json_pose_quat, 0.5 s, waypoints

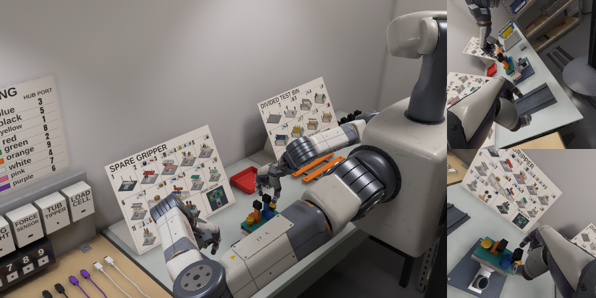R 481 -19 175, 0 0 -100, 100 0 0, 25, tips 15 19 124, 15 74 126, 6 44 73, -10 39 64, -22 39 58. L 416 297 169, 0 0 -100, -9 100 0, 25, tips 15 -19 124, 15 -74 125, 6 -44 74, -10 -40 66, -21 -39 60. Base. Camera -325 947 1059, 63 -60 -50, -69 -72 0
{"right": {"position": [0.481, -0.019, 0.175], "rotation": [0.001, -0.709, -0.705, 0.001], "gripper": 0.025, "thumb": [0.015, 0.019, 0.124], "index": [0.015, 0.074, 0.126], "middle": [0.006, 0.044, 0.073], "ring": [-0.010, 0.039, 0.064], "little": [-0.022, 0.039, 0.058]}, "left": {"position": [0.416, 0.297, 0.169], "rotation": [0.001, -0.043, 0.999, 0.000], "gripper": 0.025, "thumb": [0.015, -0.019, 0.124], "index": [0.015, -0.074, 0.125], "middle": [0.006, -0.044, 0.074], "ring": [-0.010, -0.040, 0.066], "little": [-0.021, -0.039, 0.060]}, "base": [0.000, 0.000, 0.000]}

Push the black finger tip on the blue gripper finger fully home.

{"right": {"position": [0.479, -0.022, 0.197], "rotation": [0.001, -0.703, -0.711, 0.001], "middle": [0.006, 0.044, 0.074], "ring": [-0.010, 0.040, 0.066], "little": [-0.021, 0.040, 0.059]}, "left": {"little": [-0.022, -0.039, 0.059]}}
